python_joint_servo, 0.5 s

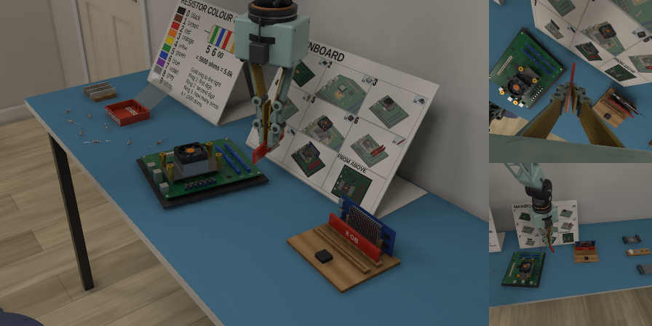R joints 33 47 104 0 30 -56, 679 -417 149, 0 0 -100, 39 -92 0, 5. Torso joints 232. Camera 75 -1125 632, 52 68 -51, 79 -61 0
arm.servo_j([0.571, 0.812, 1.817, 0.001, 0.516, -0.977])
arm.gripper.move(0.005)
torso.move(0.232)

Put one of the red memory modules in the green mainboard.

arm.servo_j([0.526, 0.798, 1.857, 0.012, 0.484, -1.307])
arm.gripper.move(0.000)
